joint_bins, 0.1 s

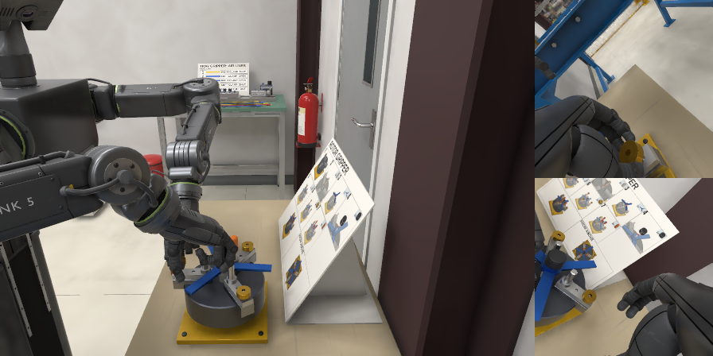R joints 115 87 -112 127 82 -56 18, 442 -301 211, 0 0 -100, 91 42 0, 51, tips 13 7 104, 20 71 105, 5 71 105, -8 34 55, -18 33 50. L joints 93 8 -104 103 85 -40 7, 371 -158 131, 0 0 -100, 1 100 0, 19, tips 13 -23 104, 20 -55 105, 5 -54 105, -8 -35 47, -18 -35 43. Torso joints 728. Base. Camera 535 -759 542, 1 93 -38, 100 -2 -1

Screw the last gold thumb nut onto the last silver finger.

128 128 128 128 128 128 128 162 128 128 128 128 128 128 128 128 128 128 128 128 128 128 128 127 128 127 128 126 129 129 13 127 128 128 128 128 128 128 128 128 128 127 128 128 128 128 128 128 128 128
